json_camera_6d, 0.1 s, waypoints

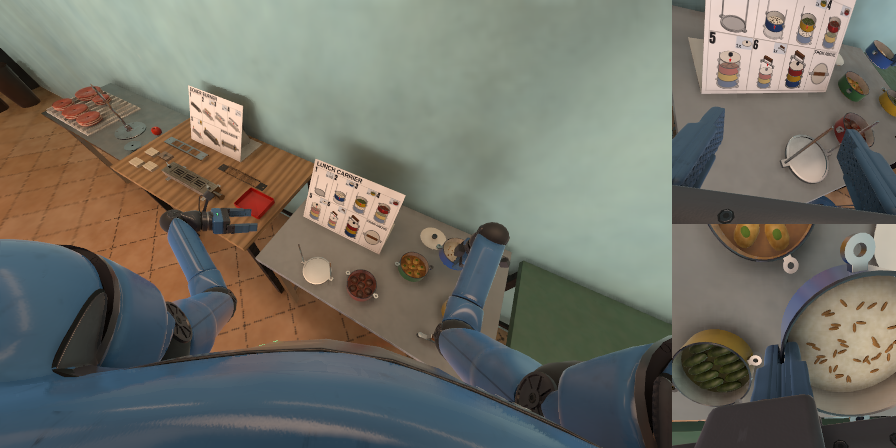R 451 153 833, 0 54 84, 36 -78 51, 4. L -309 -16 810, 84 -4 54, 48 52 -71, 94. Base. Camera 1758, 0 -54 -84
{"right": {"position": [0.451, 0.153, 0.833], "rotation": [-0.933, -0.303, 0.196, 0.361, -0.783, 0.506], "gripper": 0.004}, "left": {"position": [-0.309, -0.016, 0.810], "rotation": [0.250, -0.854, -0.457, 0.477, 0.519, -0.710], "gripper": 0.094}, "base": [0.000, 0.000, 0.000]}

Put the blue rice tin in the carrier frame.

{"right": {"position": [0.395, 0.145, 0.831], "rotation": [-0.948, -0.266, 0.175, 0.318, -0.795, 0.517], "gripper": 0.000}, "left": {"position": [-0.309, -0.015, 0.810], "rotation": [0.257, -0.849, -0.462, 0.473, 0.527, -0.706], "gripper": 0.094}, "base": [0.000, 0.000, 0.000]}
